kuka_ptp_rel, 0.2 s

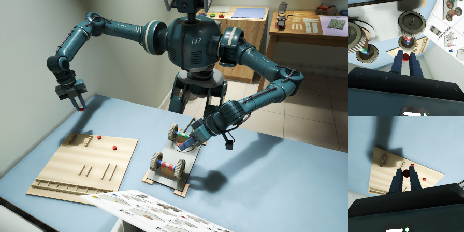R joints -55 144 41 67 130 -75 -39, 573 -319 163, 6 8 -99, -80 60 0, 17. L joints 86 55 -81 87 113 -57 -78, 580 202 154, 34 -63 -69, 88 -4 47, 17. Torso joints 324. Base. Camera 955 405 712, -62 -38 -69, -45 89 -9

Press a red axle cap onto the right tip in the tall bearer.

R: GRIP(0.0)
L: PTP_REL {A1 -3.16, A2 2.08, A3 1.23, A4 -2.35, A5 3.36, A6 0.55, A7 -0.34}
L: GRIP(0.0)
